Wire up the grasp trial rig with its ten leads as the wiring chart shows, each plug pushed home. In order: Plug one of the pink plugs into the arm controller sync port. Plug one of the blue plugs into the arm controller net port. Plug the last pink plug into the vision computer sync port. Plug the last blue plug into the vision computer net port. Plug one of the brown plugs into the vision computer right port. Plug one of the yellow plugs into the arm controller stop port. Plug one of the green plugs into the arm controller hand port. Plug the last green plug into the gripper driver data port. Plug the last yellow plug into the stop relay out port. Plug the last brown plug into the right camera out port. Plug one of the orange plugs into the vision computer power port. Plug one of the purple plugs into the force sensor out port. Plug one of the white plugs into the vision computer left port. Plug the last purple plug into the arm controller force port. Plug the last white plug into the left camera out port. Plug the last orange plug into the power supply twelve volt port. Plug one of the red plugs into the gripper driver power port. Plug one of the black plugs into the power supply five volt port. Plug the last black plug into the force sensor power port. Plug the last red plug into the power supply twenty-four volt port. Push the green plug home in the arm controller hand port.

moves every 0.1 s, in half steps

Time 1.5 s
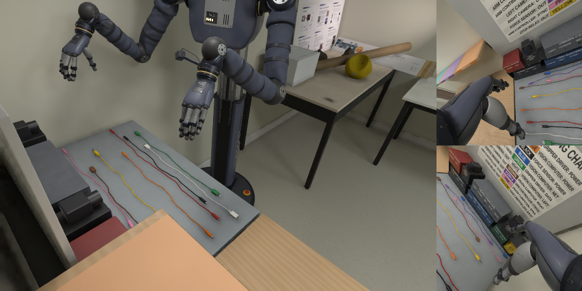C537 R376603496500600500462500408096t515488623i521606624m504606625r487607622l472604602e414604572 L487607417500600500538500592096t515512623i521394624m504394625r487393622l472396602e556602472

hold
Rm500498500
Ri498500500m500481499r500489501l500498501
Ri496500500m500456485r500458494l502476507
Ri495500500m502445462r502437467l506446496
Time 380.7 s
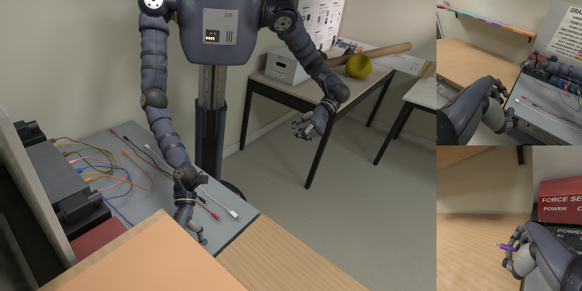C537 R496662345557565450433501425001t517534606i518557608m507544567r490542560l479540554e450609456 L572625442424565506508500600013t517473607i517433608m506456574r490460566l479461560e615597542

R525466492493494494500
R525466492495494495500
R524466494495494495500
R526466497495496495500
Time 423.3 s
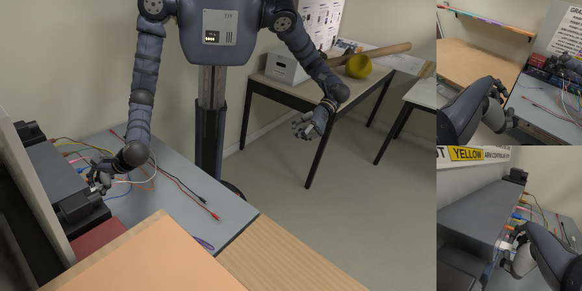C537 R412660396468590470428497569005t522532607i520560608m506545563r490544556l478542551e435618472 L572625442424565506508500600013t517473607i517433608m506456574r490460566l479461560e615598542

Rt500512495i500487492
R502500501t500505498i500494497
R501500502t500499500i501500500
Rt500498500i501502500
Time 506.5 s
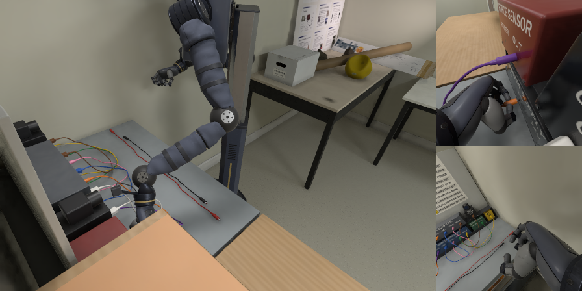C537 R436643564489553416401500513015t517525606i518568607m506544574r490540566l479539559e542608586 L446686363457585471429488569001t518465606i519443608m506457568r490459561l479460555e511609433

Lt500497499m500499498r500499498
Li501505498l500499498
Lt501496499m500500497r500499497
Lm500500497l500499498
Lt501493497i501508496m500500499l500500499
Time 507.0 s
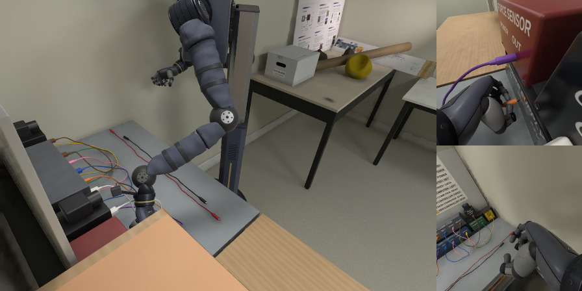C537 R436643564489553416401500513015t517525606i518568607m506544574r490540566l479539559e542608586 L446686363457585471429488570001t517465606i519444608m506456565r490458558l478459552e511609433

Lt502488494i503512493
L497500497t502487493i503513492m500499500
Lt502486493i503514492m500499499r499499499l500500499
hold
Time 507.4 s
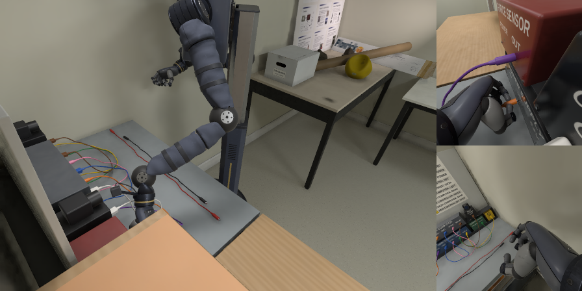C537 R436643564489553416401500514015t517525606i518568607m506544574r490540566l479539559e542608586 L446686362457585471429488569001t517465606i519444608m506455564r490457557l478459552e510609433

Li503514491m500500499
Lr500500499
hold
L497500497
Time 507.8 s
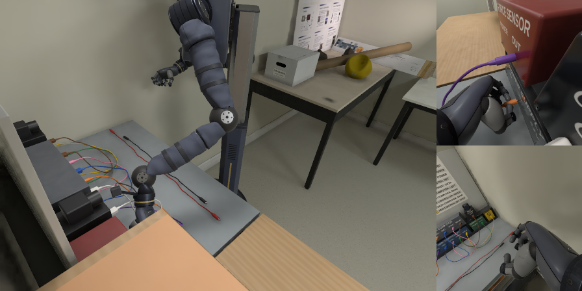C537 R436643564489553416401500513015t517525606i518568607m506544574r490540566l479539559e542608586 L446686362457585471429488569001t517465606i519444608m507455563r490457556l478459551e510609433

hold
hold
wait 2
L495500496
hold
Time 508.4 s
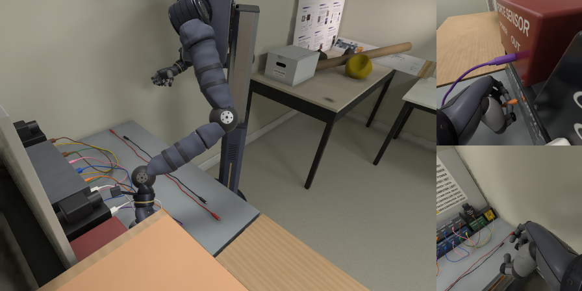C537 R436643564489553416401500514015t517525606i518568607m506544574r490540566l479539559e542608586 L446686362457585471429488569001t517465606i519444608m507455563r490457556l478459551e510609433

L495500496
hold
hold
L495500496
hold
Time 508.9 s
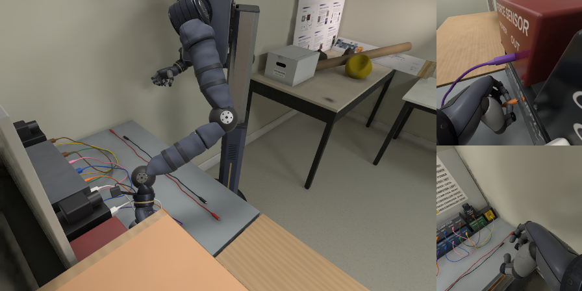C537 R436643564489553416401500513015t517525606i518568607m506544574r490540566l479539559e542608586 L446686362457586471429488569001t517465606i519444608m507455563r490457556l478459551e510609432

L493500494
L491500494
L491498494
L491498494
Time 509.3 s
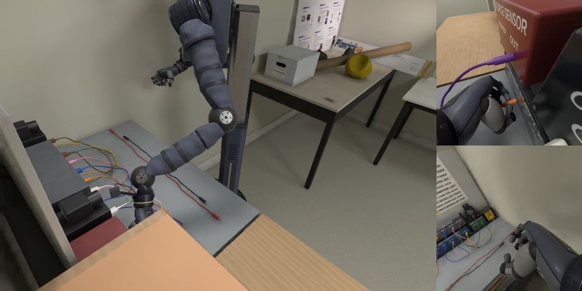C537 R436643564489553416401500513015t517525606i518568607m506544574r490540566l479539559e542608586 L446686362457586471429488569000t517465606i519444608m507455563r490457556l478459551e510609432

L489498493
L490498491
L490498491
L488498491
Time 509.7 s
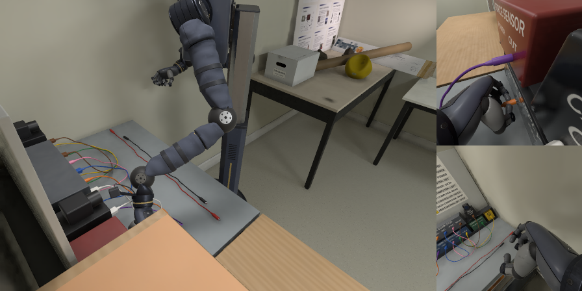C537 R436643564489553416401500513015t517525606i518568607m506544574r490540566l479539559e542608586 L445686362457586471429488569000t516465606i519444608m507455563r490457556l478459551e509609432

hold
L489500489
L489500489
L488498491
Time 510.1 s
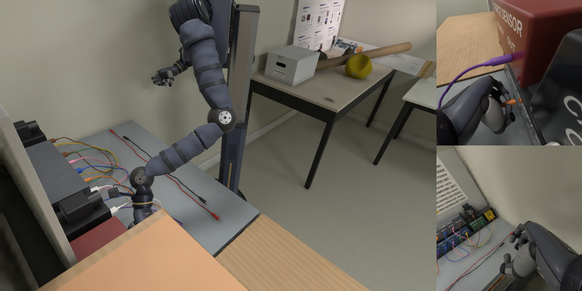C537 R436643564489553416401500513015t517525606i518568607m506544574r490540566l479539559e542608586 L445686361457586471429488569000t515465606i519444608m507455563r490457556l478459551e509609432

Lt505487494
L488500491
hold
hold
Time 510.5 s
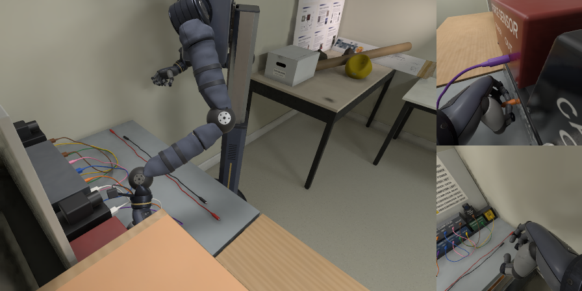C537 R436643564489553416401500514015t517525606i518568607m506544574r490540566l479539559e542608586 L444686361457586471429488569000t516465606i519445608m507455563r490457556l478459551e508609432

hold
L491500494
L492500492
L490500491
L491500489
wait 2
